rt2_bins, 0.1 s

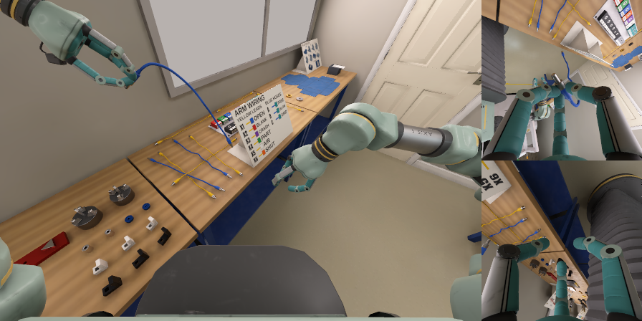R 408 -136 220, 11 40 -91, -99 10 -8, 45, tips 0 -31 146, 26 15 147, -27 15 147. L 517 265 487, 23 -60 -77, 93 37 0, 7, tips 0 15 146, 6 -8 143, -5 -8 143. Base. Head 0 46. Camera 106 -1 624, 69 0 -72, 0 -100 0

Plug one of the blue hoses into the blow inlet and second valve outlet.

0 136 138 123 128 128 128 173 128 128 128 128 128 128 128 128 128 128 128 120 128 128 128 243 128 128 128 128 128 128 128 128 128 128 128 128 128 128
